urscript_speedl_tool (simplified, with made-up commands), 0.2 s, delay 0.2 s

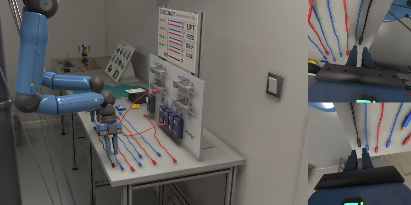R -161 670 1373, 13 93 -35, 93 0 36, 18. L -294 670 1763, -12 93 35, -94 1 -35, 18. Base. Camera 734, 1 31 95, 100 -2 0

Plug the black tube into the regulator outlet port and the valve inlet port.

right: speedl(in_tool([0.016, 0.002, 0.036, 0.02, -0.29, 0.02]), a=5)
right: rq_move(205)
left: speedl(in_tool([0.015, 0.007, 0.034, 0.01, -0.31, 0.05]), a=5)
left: rq_move(205)
set_base([0.000, 0.000, 0.00])
